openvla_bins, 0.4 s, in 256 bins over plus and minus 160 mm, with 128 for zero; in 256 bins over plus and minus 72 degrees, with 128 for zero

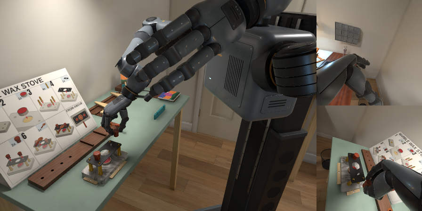R -160 92 829, -3 89 46, -92 15 -36, 16, tips 17 31 123, 25 65 125, 6 64 124, -14 42 57. L -7 -72 316, -80 46 39, 21 -38 90, 96, tips 17 13 122, 29 -106 123, 6 -107 125, -18 -107 121. Base. Camera 563, 3 -89 -45

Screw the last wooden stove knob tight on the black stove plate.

121 142 98 128 115 122 3 128 128 128 128 128 128 128 128 128 128 128 128 128 128 128 128 128 128 255 128 128 128 128 128 128 128 128 128 128 128 128 128 128 128
